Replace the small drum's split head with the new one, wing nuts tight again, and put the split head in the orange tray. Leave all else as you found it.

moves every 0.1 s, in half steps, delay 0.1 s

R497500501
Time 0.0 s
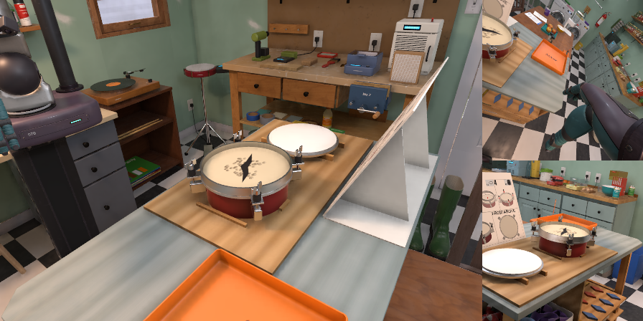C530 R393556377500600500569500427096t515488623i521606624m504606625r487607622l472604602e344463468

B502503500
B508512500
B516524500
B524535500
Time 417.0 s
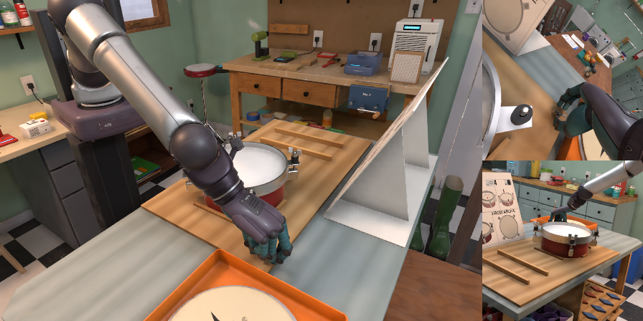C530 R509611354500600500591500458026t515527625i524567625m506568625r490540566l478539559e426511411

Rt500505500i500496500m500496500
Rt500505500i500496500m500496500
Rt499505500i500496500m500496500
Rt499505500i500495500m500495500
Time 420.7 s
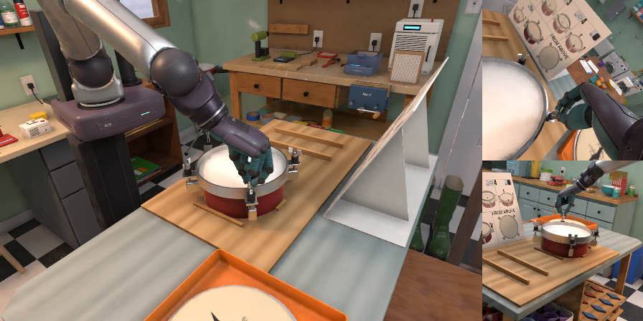C530 R504585377499600500599501488000t515542624i524555625m506556625r490543556l478542551e412491421

R498512499
R498512499
R497512501
hold
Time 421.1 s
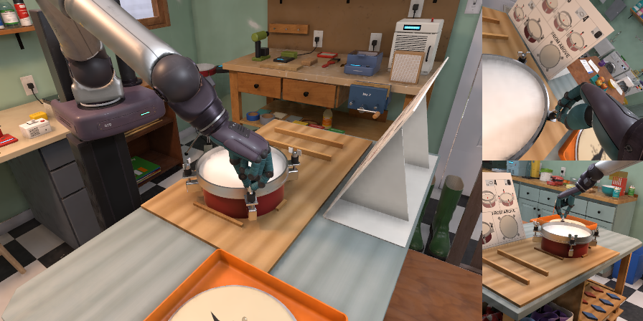C530 R504587377499600500599501488000t515542624i524555625m506556625r490543556l478542551e412492420

hold
R497498501t501508497i498494498m500493497
Rt501509496
hold
Rm499493496
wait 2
Rt501508497m500496498
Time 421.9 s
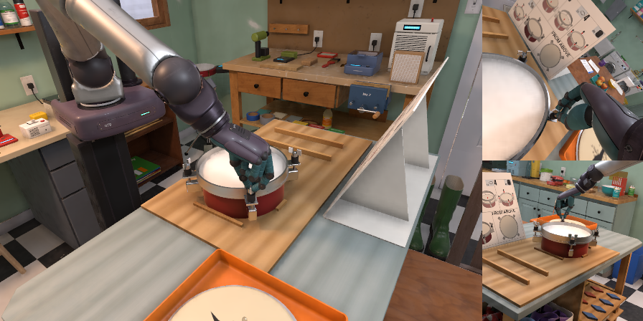C530 R504588377499600500599501488000t515543623i523555625m506556625r490543556l478542551e412492420

Rt501502500i500502501m500492495
Rt500483504i500519504m499488484r500500501
Rt499468504i496538502m499485467r500500503l500499501
Rt497453501i493541498m499489458r500498507l501498505
Rt500461497i495528496m499491463r500498505l501498507
Rt501474495i495515495m501501482r500499503l500499504
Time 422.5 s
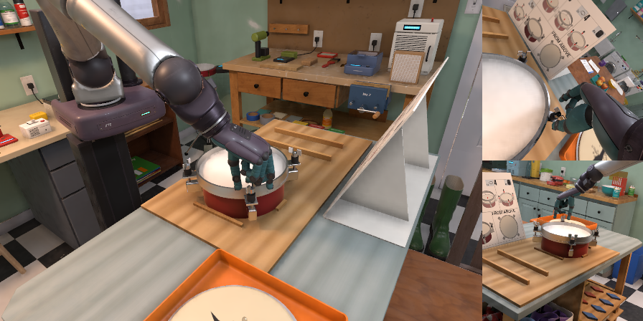C530 R504588377499600500599501488038t514513628i520590628m505542593r490542559l478541553e412492420

Rr500500502l500500502
Rm501501497l500500502
Rr500500502l501499502
Rm500500499r500500502l500500501
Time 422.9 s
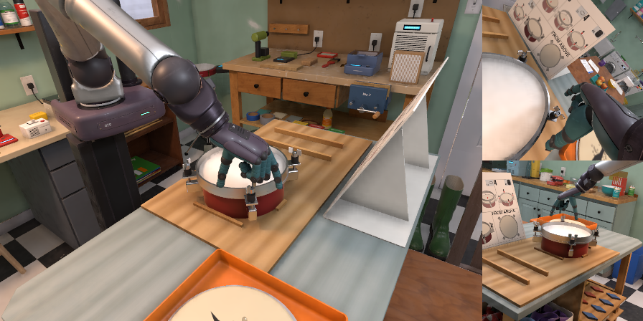C530 R504588377499600500599501488071t515488623i515605623m506544575r490541563l478540558e412492420

Rl500500501
Rr500500502
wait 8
R497498501
hold
hold
hold
hold
hold
hold
R497498501t500511502i500489502
R494498500
R488498497
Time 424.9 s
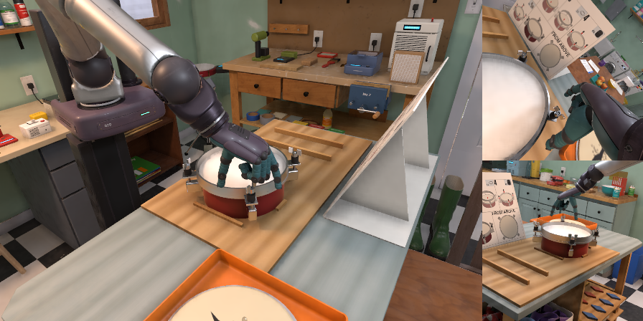C530 R504588377499600500599501488064t515493624i515599625m506544574r490541566l479539560e412492420

R486498497t500504501i500495501r500500499
R484498498t500508501i500491501m500500498r500500498l500500498
R484498498t500502500i500497500m500500499r499500500l500499500
R484498496t500506500i500494500m500500498r500500499l500500499
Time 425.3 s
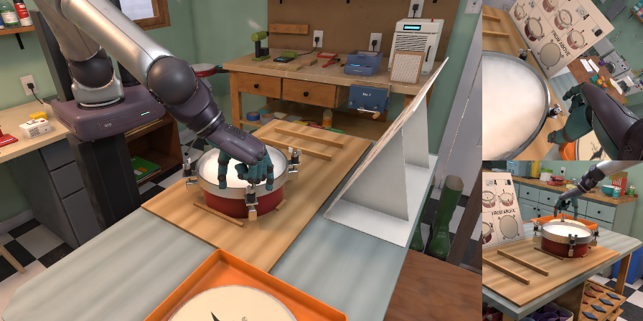C530 R502587376499600500599501488050t515502625i515589626m506544573r490541565l478539559e411492420

R484498496t500497499i500506499m500500501r500500501l501500501
R486498498
R484498498
R484498498
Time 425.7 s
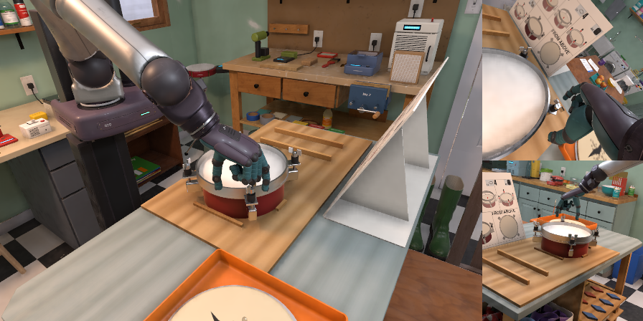C530 R499587375499600500599501488053t515501624i515594625m506544574r490540566l479539560e409491419

R484498496
R485500500
R486500503
R484500507
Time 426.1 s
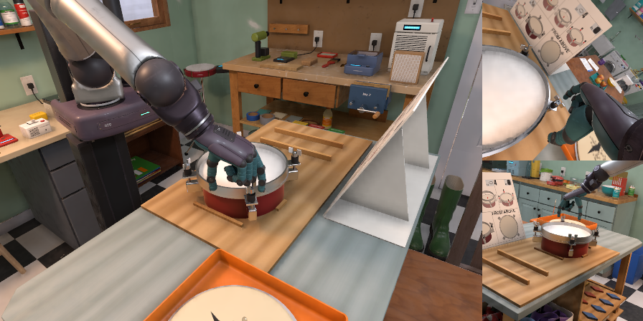C530 R497588375499600500599501488054t515500624i515594625m506544574r490541566l479539560e408491419

R484500507
R484500507
R486500503
R488500497
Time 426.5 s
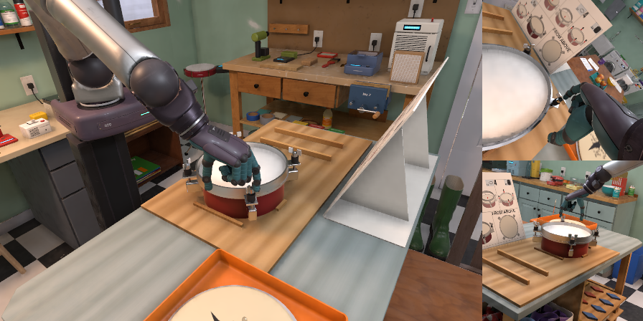C530 R495588376499600500599500488054t515500624i515594625m506544574r490541566l479539560e406490420

R487498495
R486498492
R485498494
R484498498
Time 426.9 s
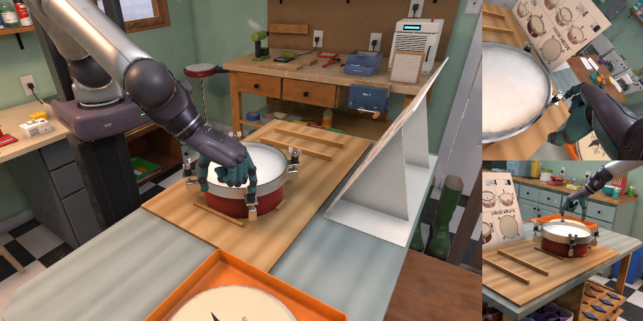C530 R493588375499600500599501488054t515500624i515594625m506544574r490541566l479539560e404490420

R484498502
R483498504
R484500507i500497501
R484500509
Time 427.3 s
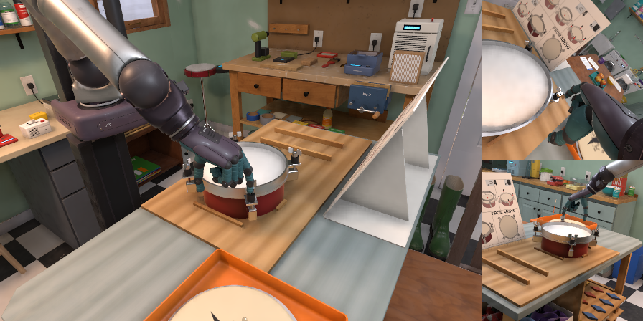C530 R491588375499600500599500488056t515500624i515598624m506544574r490541566l479539560e403490420

R487500512i500494502
R488500514i501493502
R491498518i501493501
R493498517i501493501
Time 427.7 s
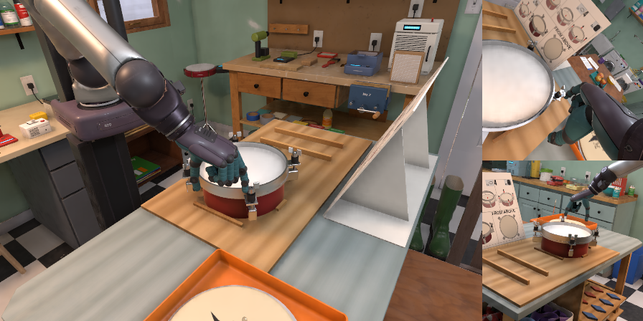C530 R489588376500600500599500488055t515500624i514596625m506544574r490541566l479539560e401489420

R497498518
R499500519
R501500518
R503500519i502500500
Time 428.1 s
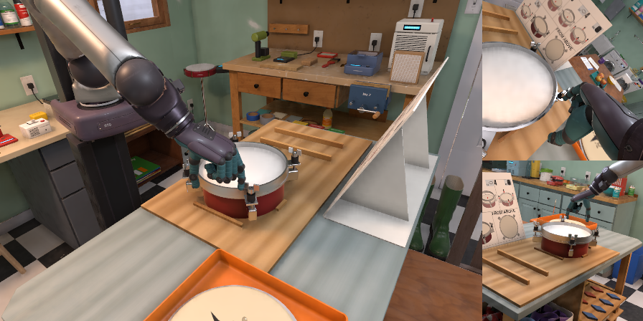C530 R488588378500600500599500488052t515500624i514591626m506544574r490541566l479539560e400488421

R506498517i502501500
R507498516i502502500
R510498513i502503500
R511500511
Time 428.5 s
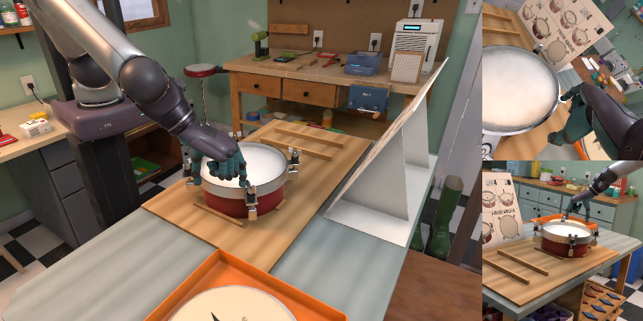C530 R489588381499600500599501488052t515500624i515591626m506544574r490541566l479539560e401487422

R513500510i501504499
R515500506i501504499
R514498502i500505499
R514496497i500505499
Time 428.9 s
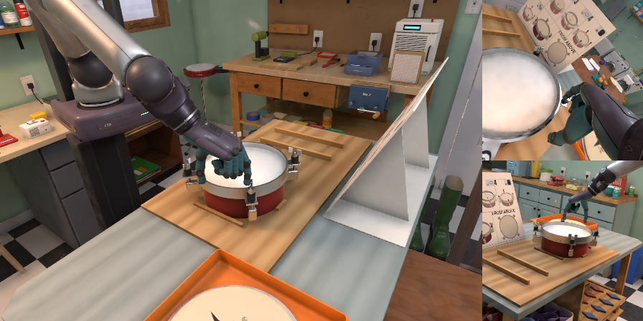C530 R491588382499600500599501488053t515500624i516591626m506544574r490541566l479539560e403487423

R513496494i500506499
R515498491
R513498488i500508499
R510498487i499508499
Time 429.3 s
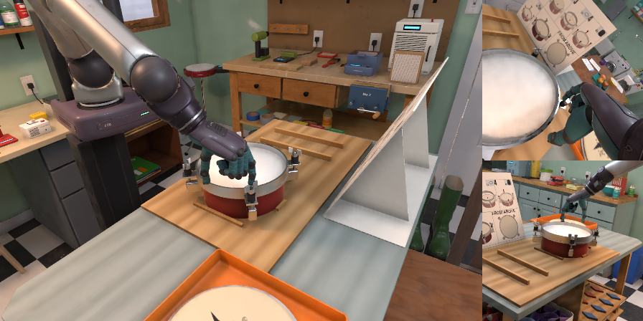C530 R494588381499600500599501488053t515500624i516591626m506544574r490541566l479539560e404488422

R506498485
R502498486i498505499
R498498484
R496498483i497503499
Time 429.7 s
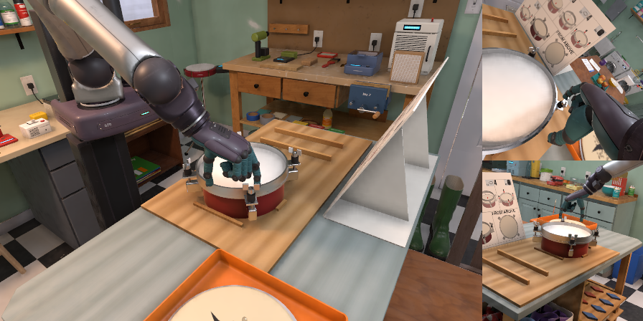C530 R495588379499600500599501489055t515500624i517596626m506544574r490541566l479539560e406489421

R494498483
R492498482i497501499
R490498483i497500499
R487498484i498498500
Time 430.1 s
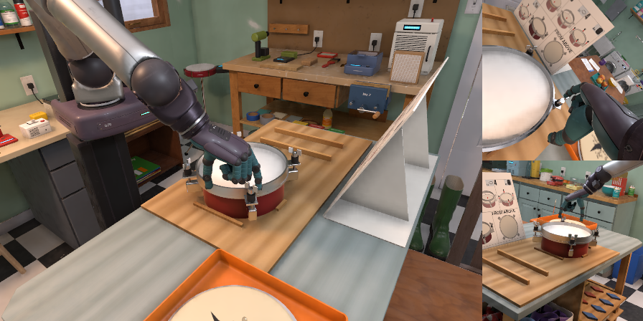C530 R495588377499600500599501489057t515500624i515599625m506544574r490541566l479539560e406490420

R484498487i498497500
R483498489i498495501
R482500491
R481500493i499494501
